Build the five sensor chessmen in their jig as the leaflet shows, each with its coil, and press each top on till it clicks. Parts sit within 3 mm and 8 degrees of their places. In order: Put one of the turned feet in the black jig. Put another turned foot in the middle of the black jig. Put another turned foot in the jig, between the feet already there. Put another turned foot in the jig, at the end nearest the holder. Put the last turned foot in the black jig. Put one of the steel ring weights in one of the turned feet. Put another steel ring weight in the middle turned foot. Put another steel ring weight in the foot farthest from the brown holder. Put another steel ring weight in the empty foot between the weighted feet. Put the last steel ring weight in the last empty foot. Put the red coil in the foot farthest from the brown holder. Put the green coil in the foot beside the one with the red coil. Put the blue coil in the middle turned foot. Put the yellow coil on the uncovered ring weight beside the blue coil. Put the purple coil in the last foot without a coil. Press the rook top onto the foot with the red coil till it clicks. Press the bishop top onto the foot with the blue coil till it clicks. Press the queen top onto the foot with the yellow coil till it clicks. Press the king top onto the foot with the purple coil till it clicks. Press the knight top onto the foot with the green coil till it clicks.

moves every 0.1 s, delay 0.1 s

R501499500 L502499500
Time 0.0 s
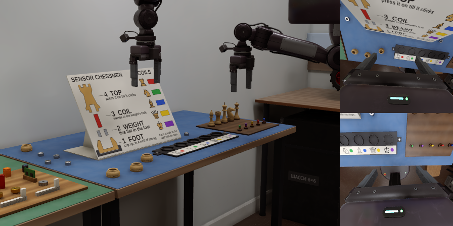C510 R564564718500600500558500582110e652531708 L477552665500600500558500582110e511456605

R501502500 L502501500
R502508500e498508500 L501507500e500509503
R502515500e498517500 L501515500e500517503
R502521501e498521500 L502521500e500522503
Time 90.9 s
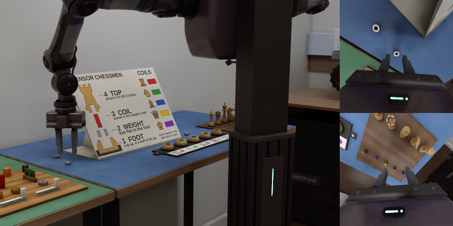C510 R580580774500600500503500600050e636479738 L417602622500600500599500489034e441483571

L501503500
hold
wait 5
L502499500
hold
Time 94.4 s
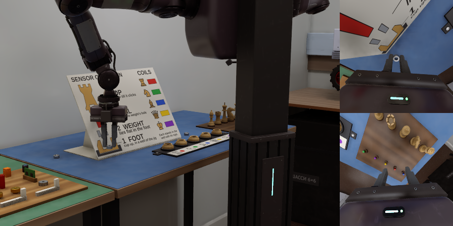C510 R580580774500600500503500600050e636478738 L451599638500600500599500489018e434482579

L537497534
L535497536
L534497538
L533497539
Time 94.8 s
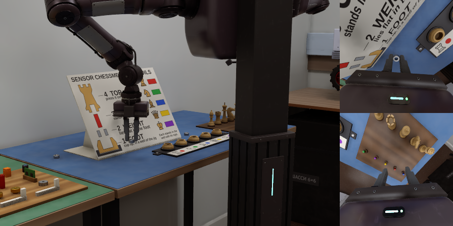C510 R580580774500600500503500600050e636478738 L467597654500600500599500489018e422489603

L533497538
L533497538e506512570
L532497538e513509567
L532496539501500500500e519505563
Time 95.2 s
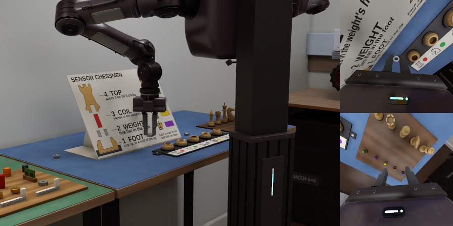C510 R580580774500600500503500600050e636478738 L481596672500600500599500489018e421496635

L532496537e523504556
L531497533e524505547
L527498527e522505536
L522498520
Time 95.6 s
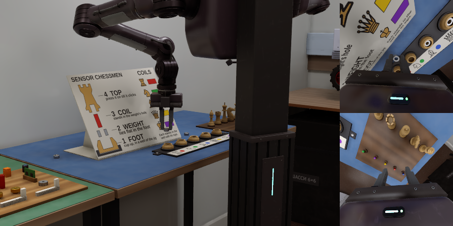C510 R580580774500600500503500600050e637478738 L495595688500600500599500489018e431499660

L515498512
L509499506
L504499502
L501499500
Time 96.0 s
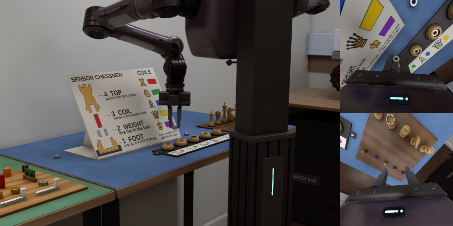C510 R580580774500600500503500600050e637478738 L501595693500600500599500489018e437500668

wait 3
L499500499
L498500498
L498500498
hold
